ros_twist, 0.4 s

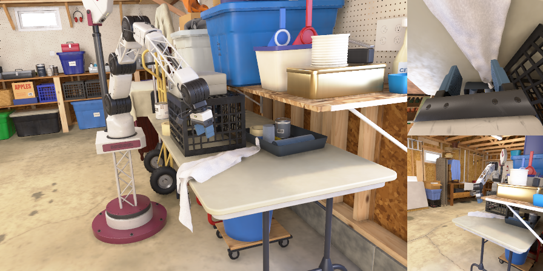R 357 -988 909, 19 7 -98, -34 94 0, 59. Camera -3 -2274 1270, 25 93 -27, 96 -28 -6

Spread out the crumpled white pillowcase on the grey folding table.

twist: {linear: {x: -0.193, y: -0.075, z: -0.026}, angular: {x: 0.02, y: -0.06, z: -0.37}}
gripper: {position: 0.063}
